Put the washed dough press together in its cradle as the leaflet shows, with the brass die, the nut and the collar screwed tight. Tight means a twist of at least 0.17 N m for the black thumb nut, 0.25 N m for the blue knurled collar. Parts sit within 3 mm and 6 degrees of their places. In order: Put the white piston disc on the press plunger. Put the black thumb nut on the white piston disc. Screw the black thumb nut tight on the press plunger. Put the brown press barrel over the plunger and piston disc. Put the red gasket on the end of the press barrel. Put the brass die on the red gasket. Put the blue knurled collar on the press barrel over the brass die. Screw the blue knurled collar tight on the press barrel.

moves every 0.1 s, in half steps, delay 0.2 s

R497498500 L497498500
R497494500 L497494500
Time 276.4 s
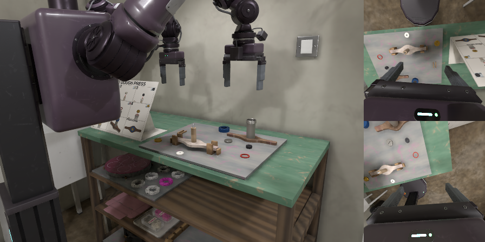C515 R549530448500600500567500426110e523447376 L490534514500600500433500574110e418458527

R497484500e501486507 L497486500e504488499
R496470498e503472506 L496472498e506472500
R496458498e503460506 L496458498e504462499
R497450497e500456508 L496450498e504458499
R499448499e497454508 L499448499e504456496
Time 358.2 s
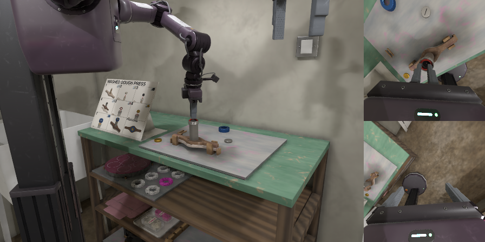C515 R555496371500600500515500401110e494414326 L511566497497598519515519403014e478461537

hold
hold
L498504501
L497510503
L497512503
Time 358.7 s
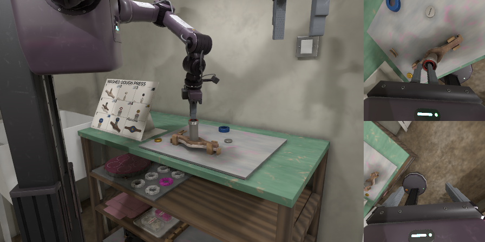C515 R555496371500600500515500401110e494414326 L510566499496597525514525404014e480461536

L497510503
hold
hold
hold
L498500500500500500493
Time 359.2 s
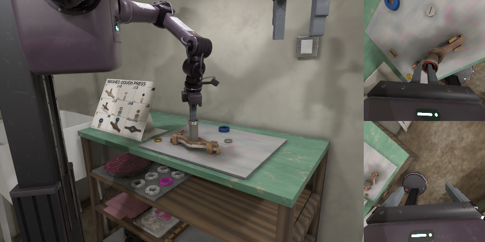C515 R555496371500600500515500401110e494414326 L510569500496597525514525404014e480463536

hold
hold
hold
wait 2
L498496500500500500497
L498494500
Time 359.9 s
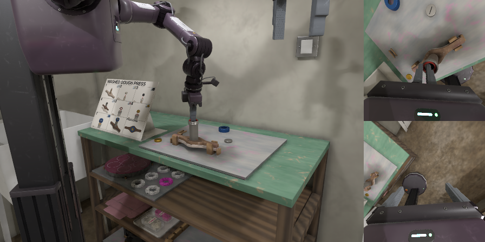C515 R555496371500600500515500401110e494414326 L510569500496597525515525404008e480463536

L499492498
L499494496
L499496496
hold
hold
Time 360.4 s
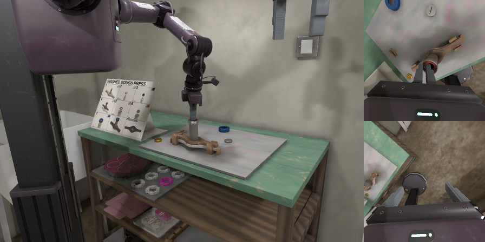C515 R555496371500600500515500401110e494414326 L510568500496597525515525404007e481462536

L500500498
hold
L499502498
L499504498
hold
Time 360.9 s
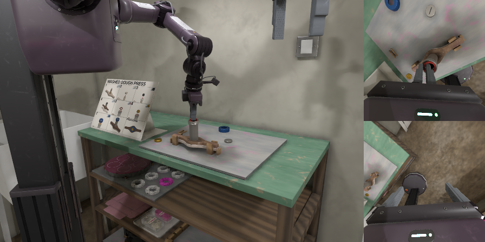C515 R555496371500600500515500401110e494414326 L510568500496597525515525404007e481462536

hold
L499500498500500498507
hold
hold
hold
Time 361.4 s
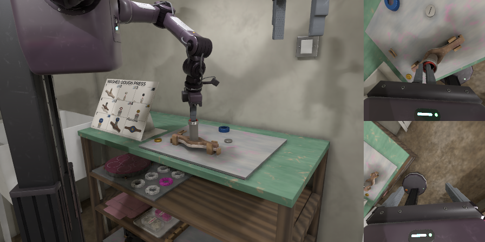C515 R555496371500600500515500401110e494414326 L510569500496597525515525404007e481463536

hold
hold
L498496500
L498490500
L497484497498500500533
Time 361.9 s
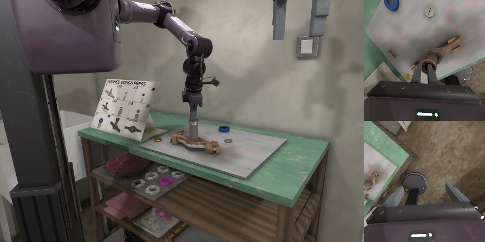C515 R555496371500600500515500401110e494414326 L510569499496597525515525404014e481463536

L497484495486500499500
L498486493472500497500
L496490491468500496500
L498494491470500495500
L499496494481500495500
